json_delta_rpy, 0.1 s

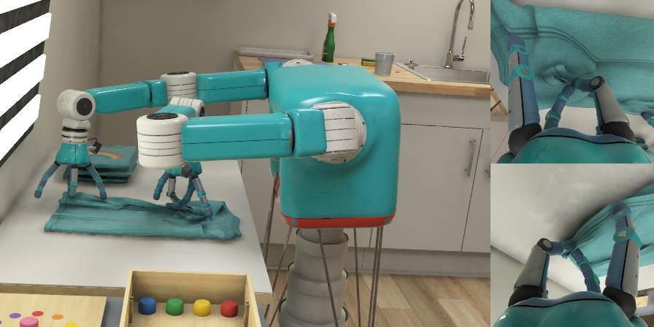R 602 -33 774, 1 13 -99, -29 95 12, 0, tips 0 -7 120, 75 0 122, 0 6 119, -76 0 121. L 341 29 790, 0 1 -100, 62 79 0, 0, tips 0 7 121, 83 0 119, 0 -4 118, -75 0 122. Base. Camera 297 1572 1343, -6 -96 -28, -100 4 8

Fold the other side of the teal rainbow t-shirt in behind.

{"right": {"position": {"x": -0.2, "y": 3.1, "z": -1.7}, "rotation": {"roll": 0.6, "pitch": 0.2, "yaw": -0.1}}, "left": {"position": {"x": -0.5, "y": 4.0, "z": -2.9}}}
